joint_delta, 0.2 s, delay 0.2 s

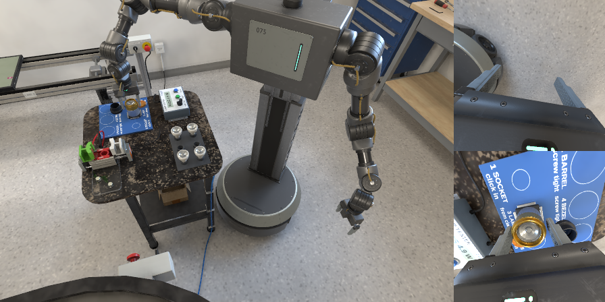R joints 21 92 -62 96 -49 -2 47, 266 -647 826, 1 1 -100, 73 -68 0, 67. L joints -18 14 29 66 -35 -51 -47, 180 490 518, 0 0 -100, 77 64 0, 110. Torso joints 788. Base. Camera 968 245 1730, -57 -29 -77, -47 88 2

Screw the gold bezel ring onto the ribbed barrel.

R487497517500494495001500 B500500500
